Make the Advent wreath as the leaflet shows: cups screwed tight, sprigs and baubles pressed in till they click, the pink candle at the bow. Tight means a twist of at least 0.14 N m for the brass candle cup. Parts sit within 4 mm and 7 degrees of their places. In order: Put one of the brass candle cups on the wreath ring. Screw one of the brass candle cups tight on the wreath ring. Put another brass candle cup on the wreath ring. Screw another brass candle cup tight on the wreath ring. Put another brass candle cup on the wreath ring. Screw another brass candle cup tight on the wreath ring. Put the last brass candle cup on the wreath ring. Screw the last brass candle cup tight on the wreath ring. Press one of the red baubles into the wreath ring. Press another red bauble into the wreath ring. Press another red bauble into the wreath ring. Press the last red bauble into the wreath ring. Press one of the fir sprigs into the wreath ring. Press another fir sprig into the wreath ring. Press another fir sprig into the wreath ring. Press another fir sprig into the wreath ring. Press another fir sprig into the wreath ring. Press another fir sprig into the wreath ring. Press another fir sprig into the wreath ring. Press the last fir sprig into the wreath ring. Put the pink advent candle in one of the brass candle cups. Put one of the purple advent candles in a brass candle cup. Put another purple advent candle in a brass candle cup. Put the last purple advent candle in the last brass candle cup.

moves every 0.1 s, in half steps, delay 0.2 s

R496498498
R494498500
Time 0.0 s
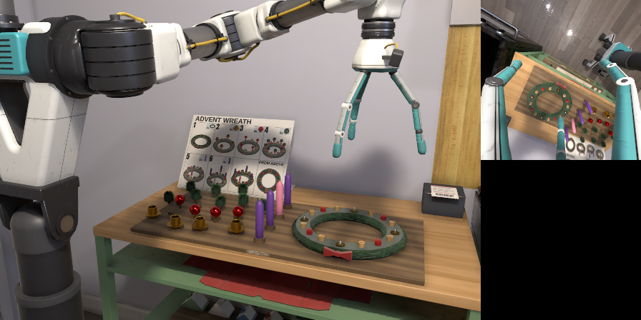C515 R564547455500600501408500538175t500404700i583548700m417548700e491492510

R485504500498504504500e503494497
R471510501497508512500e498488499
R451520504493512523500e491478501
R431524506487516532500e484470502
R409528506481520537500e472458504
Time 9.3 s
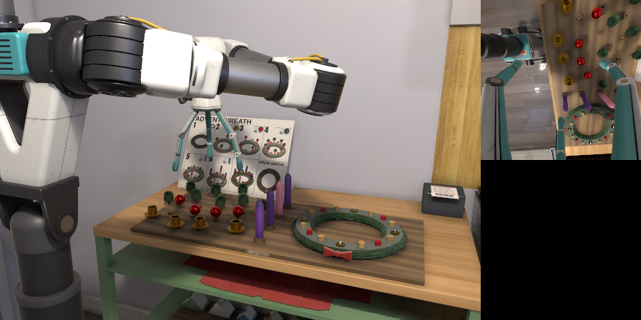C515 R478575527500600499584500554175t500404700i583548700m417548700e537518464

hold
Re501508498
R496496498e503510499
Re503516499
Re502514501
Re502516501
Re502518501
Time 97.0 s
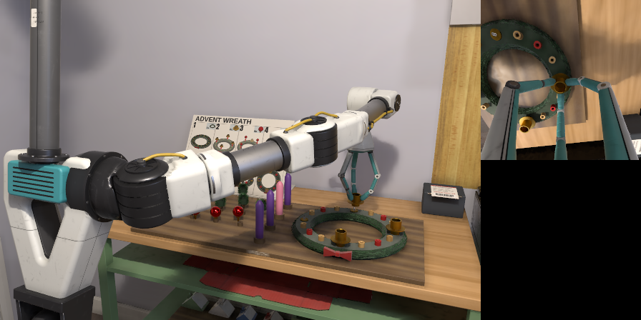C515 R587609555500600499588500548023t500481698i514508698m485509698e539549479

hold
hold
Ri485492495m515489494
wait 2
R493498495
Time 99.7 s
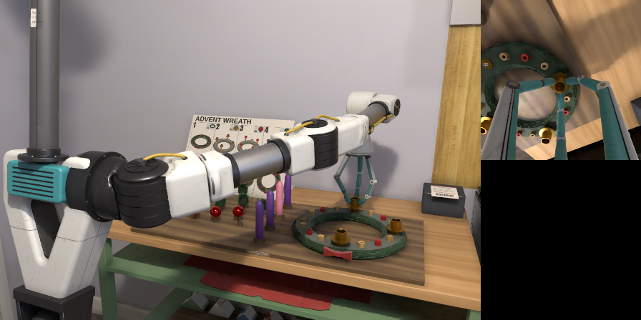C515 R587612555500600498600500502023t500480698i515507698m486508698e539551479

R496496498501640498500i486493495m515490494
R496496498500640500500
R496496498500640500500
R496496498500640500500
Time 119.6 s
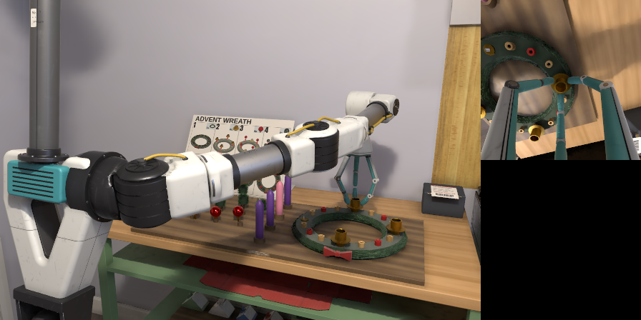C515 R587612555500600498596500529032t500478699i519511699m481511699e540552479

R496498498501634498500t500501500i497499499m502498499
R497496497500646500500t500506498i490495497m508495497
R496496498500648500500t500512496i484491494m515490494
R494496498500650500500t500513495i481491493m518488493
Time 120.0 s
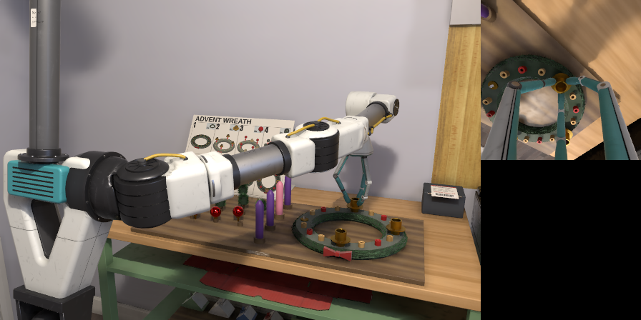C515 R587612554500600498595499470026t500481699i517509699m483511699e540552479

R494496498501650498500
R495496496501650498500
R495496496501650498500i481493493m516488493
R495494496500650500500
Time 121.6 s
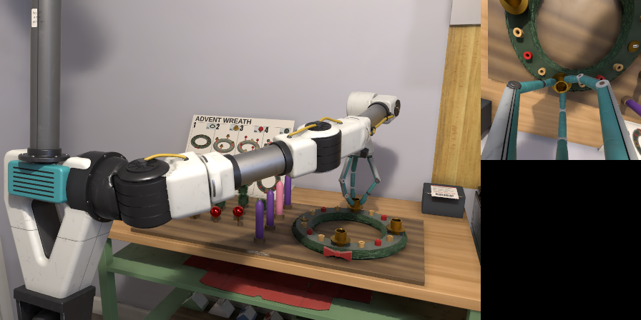C515 R586613554500600501424500565023t500483698i518502699m488513698e540552477

Ri477508494m508476493
hold
hold
R499496502501506498500
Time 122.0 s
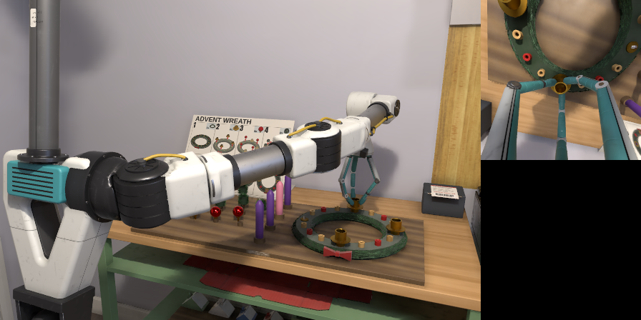C515 R586612554500600500417500556022t500483698i515504698m484511699e540552477

R498496504501516498500t500517494i472500490m523475488
R498496504501522498500t500519494i470499489m525473487
R498496504500524500500i469500489m525472486
R497496501500522500500i468501489m523472487
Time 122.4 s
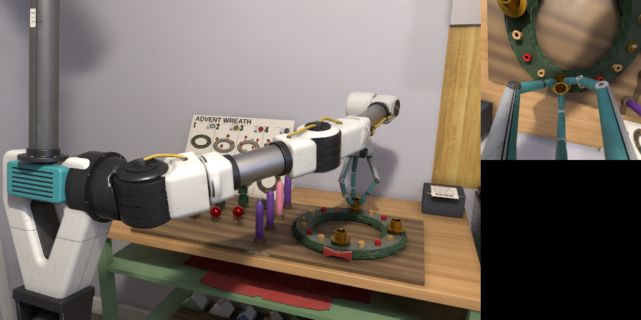C515 R586613554501600500419500559022t500484697i515504698m484511699e541552477

R497496501500522500500
R496498498500494500500i468503489m522471487
Ri471498489m522471486
Rt500520492i474492489
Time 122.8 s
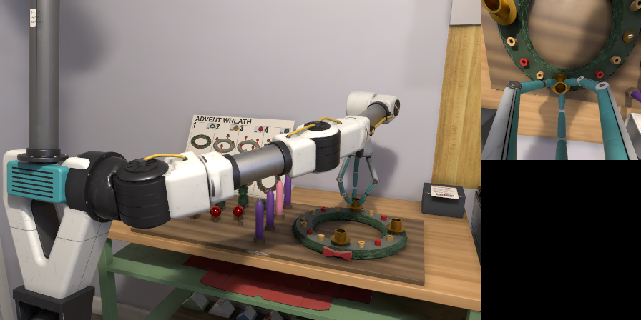C515 R586612554500600500427500569022t500483698i512510698m485511699e540552477

R499498497t500520493i476490490m522472487
hold
R499498497501502498500i477489490
R500498496501506498500
R500498496501510498500i478489491
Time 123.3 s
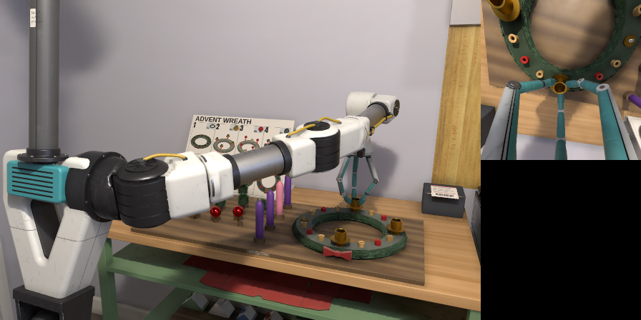C515 R586612554500600500423500564022t500482698i510511698m484510699e540552477

R500498496500512500500
R499498497500512500500i479488491
R500498496500512500500
R500498496500510500500
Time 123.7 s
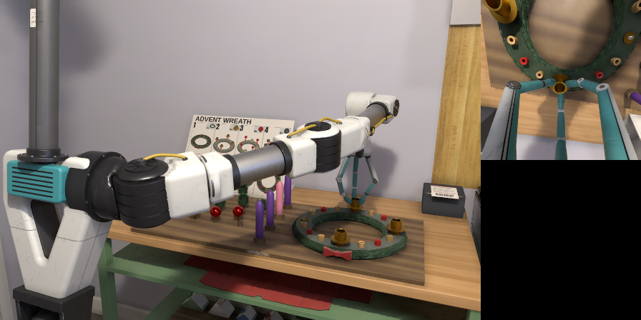C515 R586612554501600501426500567022t500482698i511510698m484510699e541552477

R497498497500498500500i480489491m522473486
hold
hold
hold
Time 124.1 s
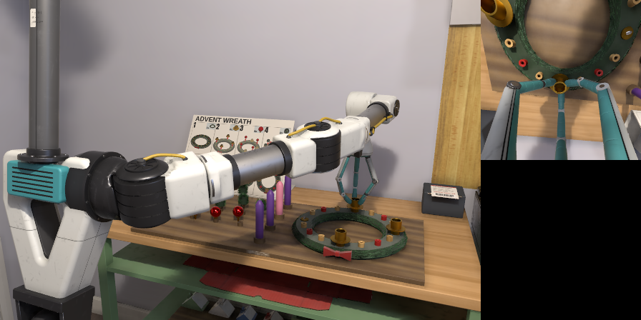C515 R586612554500600501429500570021t500482698i512509698m485510699e541552477

Ri481489492
R497496497500502500500
R497496497500506500500i482488492
R497496497500510500500
R497496497500512500500
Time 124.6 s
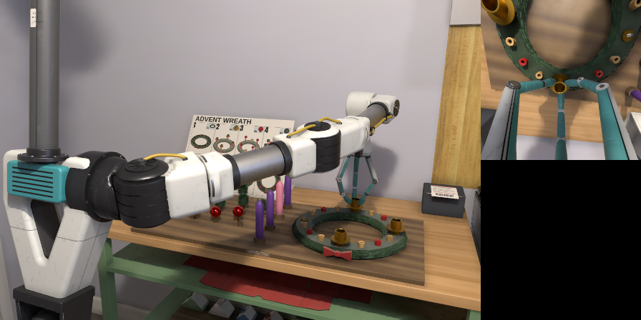C515 R586612554500600500427500569021t500482698i512509698m485510699e541552477

R497496497501512498500i483488492m522472486
R498496495501512498500
R498496495500512500500
R498496495500510500500i483490493
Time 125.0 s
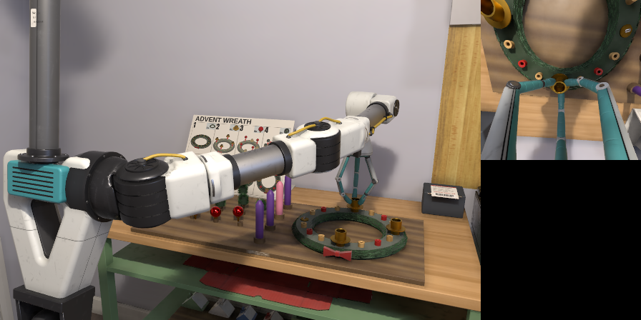C515 R586612555500600500432500573021t500481698i513507698m485510698e540552477

hold
hold
hold
R495496496500500500500
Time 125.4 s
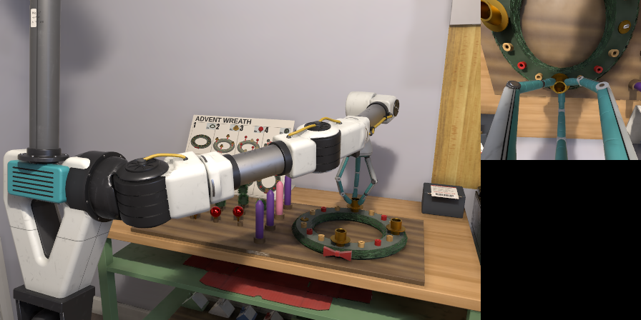C515 R586612555500600500435500576021t500481698i513507698m486510698e540552477

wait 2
Rt499522492i483489493
Rt499520493i485490494m522479488
Rt500509498i493496498m509489496
Rt500500501i500501500m499500500
R496498494500502500500t500499500i501501500
Rt500499500m498500500
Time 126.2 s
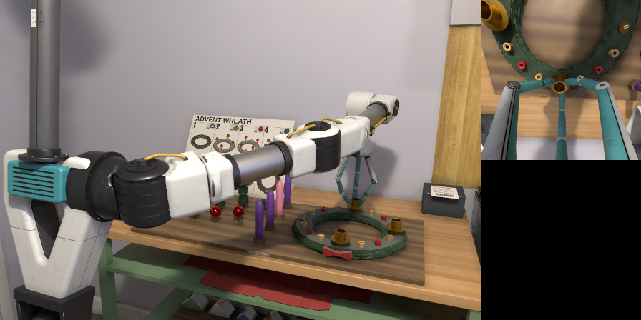C515 R586612555500600500435500576023t500481699i514507699m486511699e540552477

Rt500498500i502500500m498499500
Rt500496500i503501500m497500500
Rt500494500i508505500m493501500
Rm492501500
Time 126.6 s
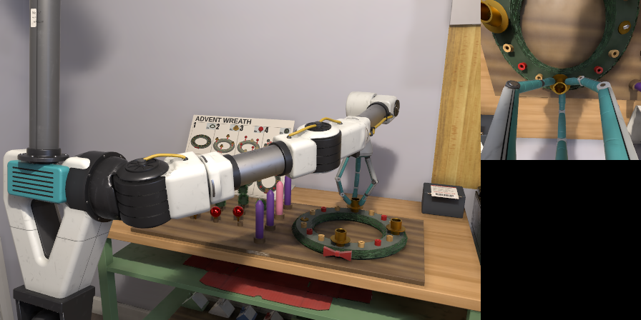C515 R586613554500600500435500576028t500478699i516508699m483513699e541552477

Rm496501500
Ri502502501
Rt500499501
R494494498
R494476498
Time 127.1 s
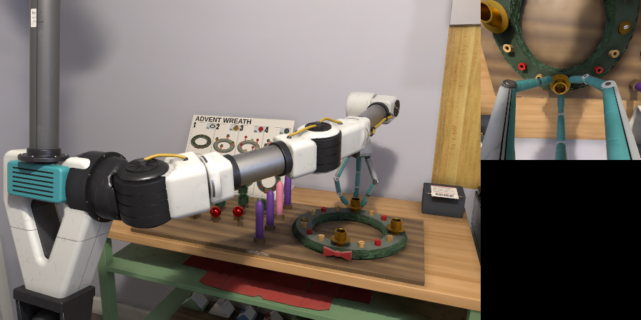C515 R586613554500600500435500576042t500473699i524514699m476514699e541552477

R494452498500498500500
R475422498500484500500
R445400497500464500500
R405400496501446498500
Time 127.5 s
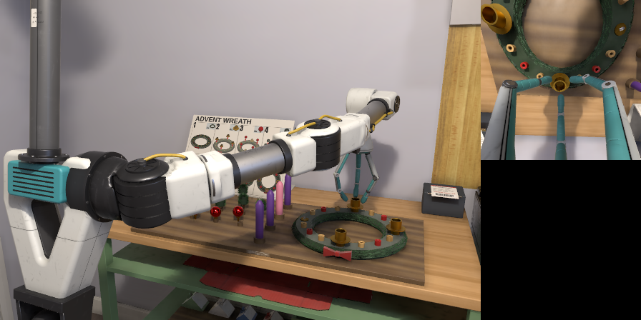C515 R586608554500600500435500576043t500472700i524514700m476514699e540551477

R370418495500438500500
R349444495500434500500
R339466497499432502500
R335480498499432502500
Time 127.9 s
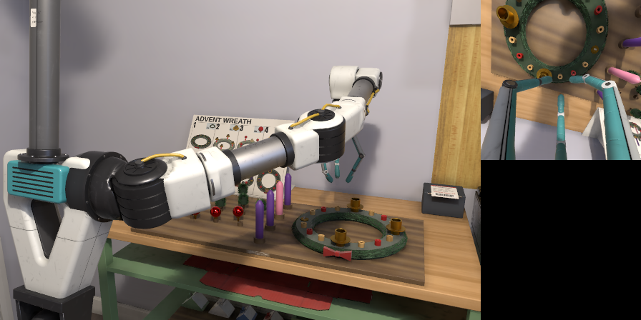C515 R570593554501600501415500552043t500472700i524514700m476514699e541544473

R331490501499430502500
R331500501499430502500
R331504503499428502500e491502522
R332508499499430502500e487484523
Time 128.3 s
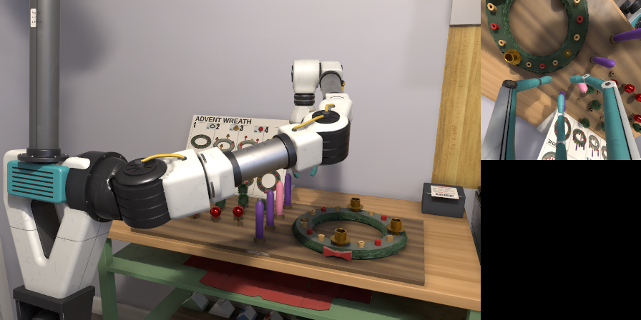C515 R542590555501600501401501514043t500472700i524514700m476514699e543545469

R334508495499430502500e482480527
R335510496499430502500
R337514499499428502500
R338520501498428504500
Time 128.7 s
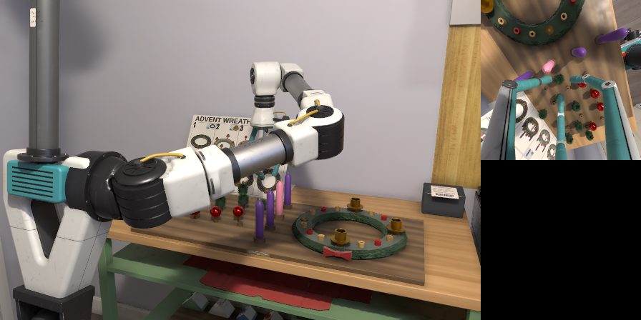C515 R514591555501600501404501472043t500472700i524514700m476514699e541543473

R338520499499428502500
R338522499499430502500
R338524501499430502500
R337528503499430502500
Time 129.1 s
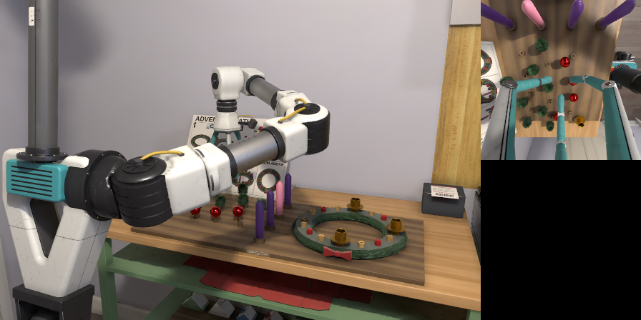C515 R486595555500600501425500434043t500472700i524514700m476514699e535543483

R338530501500430500500e431504580
R338534499500432500500
R343540499500432500500
R356548500499432502500
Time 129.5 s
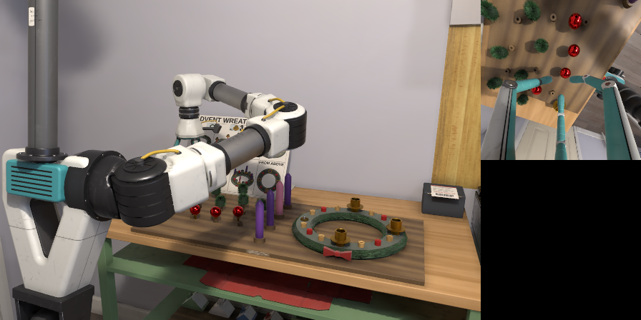C515 R459600557500600500458500409043t500472700i524514700m476514699e525544497

R374554503501432503500
R406554503501438503500
R437552500502444501500
R466536499500460500500
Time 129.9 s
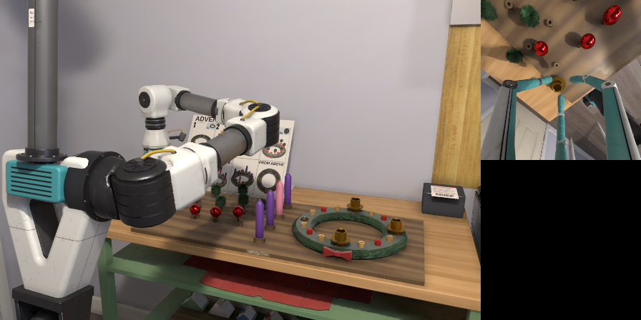C515 R435609557500600499498499400043t500472700i524514700m476514699e510546511

R486520498
hold
hold
hold
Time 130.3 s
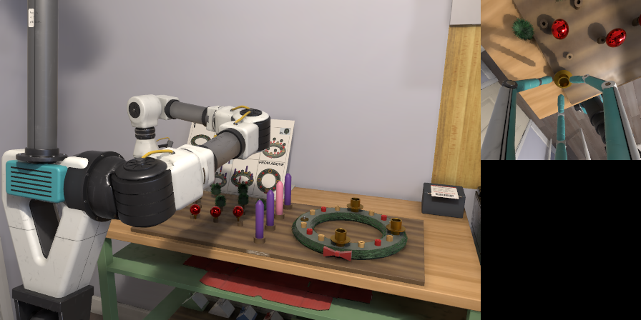C515 R429615558500600499520499402043t500472700i524514700m476514699e505550515

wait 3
R498498499
hold
hold
R505500498
R509504493
R509514493
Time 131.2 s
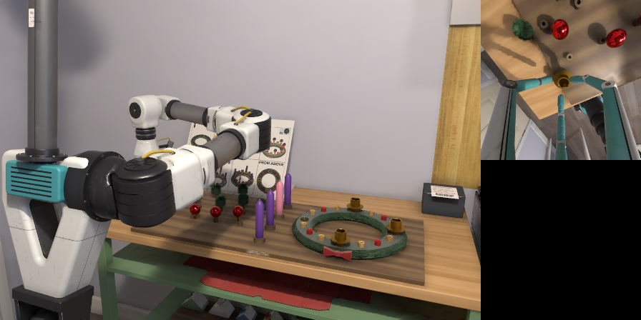C515 R429615558500600499520500402043t500472700i524514700m476514699e506551515

R502522494
R499522497
R498518499
R498510499
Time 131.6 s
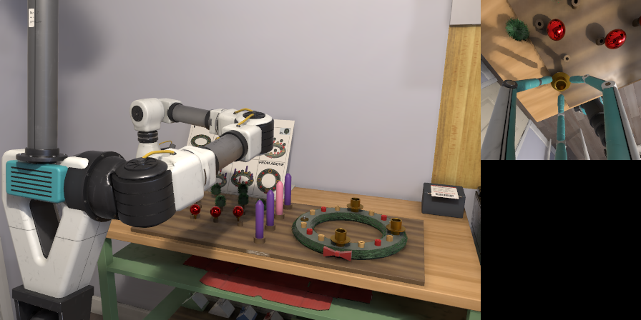C515 R431618557500600499520499402043t500472700i524514700m476514699e507552514

hold
hold
hold
Rt500504500i497498500m501499501
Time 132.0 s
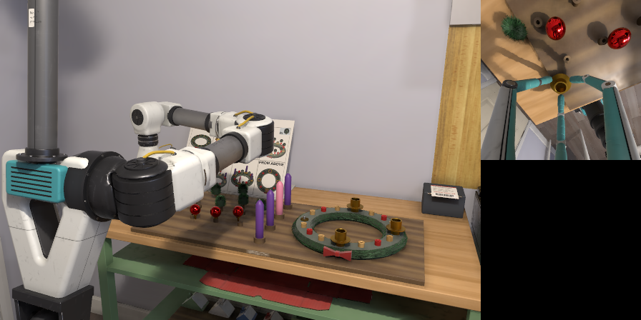C515 R431620557500600499520500402043t500472700i524514700m476514699e507553514

Rt500509500i492495500m506496501
Rt500506500i495497500m510494500
Rt500506500i495497500m505497500
Rt500502499i498499499m501499499
Rt500506498i493496498m506497498
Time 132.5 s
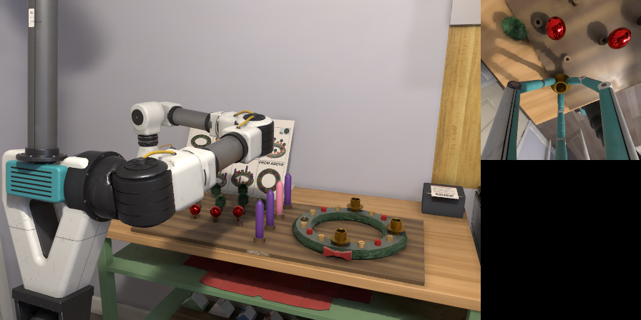C515 R431620557500600499520500402028t500480700i518510700m483510700e507553514

Rt500509497i489493496m512493496
Rt500507498i491494497m510494497
Rt500508498i489494496m511494496
Rt500509497i487493495m513493495
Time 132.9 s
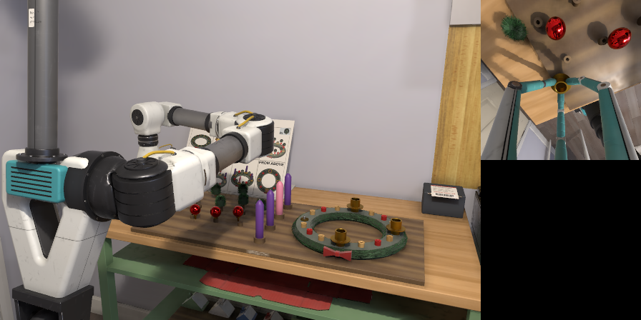C515 R431620557500600499520500402024t500482699i516509699m484509699e507553514

hold
hold
R498472499500494500500
R505446498500484500500
R537416493502466501500
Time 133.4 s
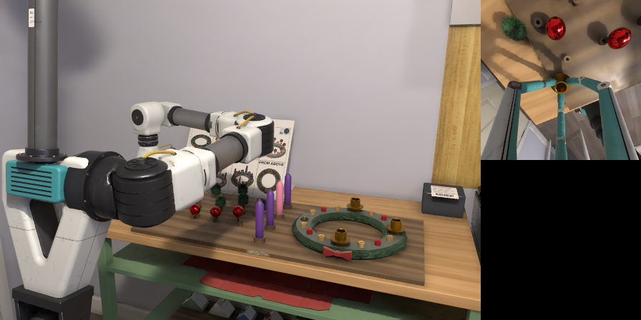C515 R431620557500600499520500402023t500483699i516509699m484509699e507553514

R575406485500450500500
R610408480500440500500t500509497i485493495m513493495
R629418475500434500500t500511497i483492494m515491494e585472424
R641430473500432500500t500512496i482491493m517490493e588466411
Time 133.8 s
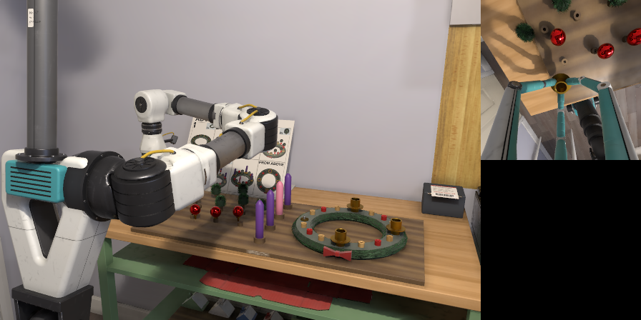C515 R436608556499600500535500406023t500483699i516509699m484509699e511548511

R645438472498432499500t500513496i481490493m519490493e584468405
R646444475498430499500e575462401
R643448476499430497500e568474402
R646452479501430498500e561480404
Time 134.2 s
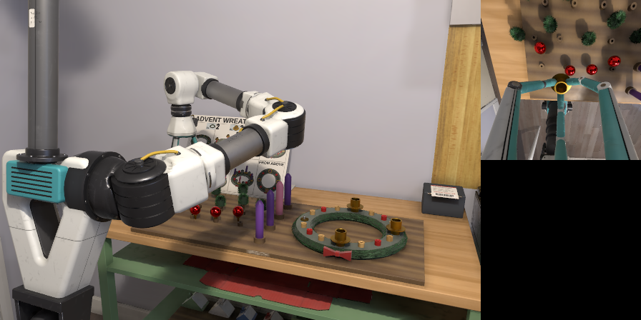C515 R460596552499600500569501427023t500483698i515510699m484509699e526543496

R649458478501430498500
R653464478500430500500e549490412
R654468476499428497500e539484410
R655474474499428497500e536488411
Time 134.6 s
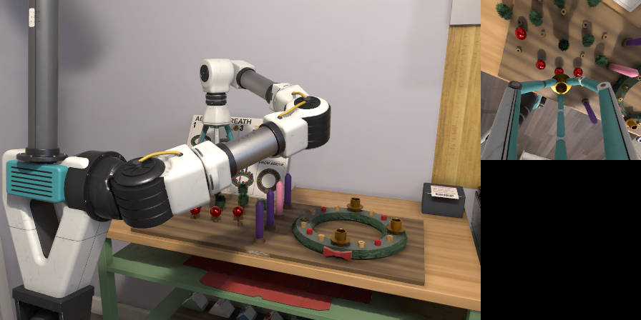C515 R486588548499600500592501461023t500483698i516510699m484509699e537539479

R654482472501428498500e531504424
R652498471500430500500e530520430
R648516471500430500500
R638546474501432498500
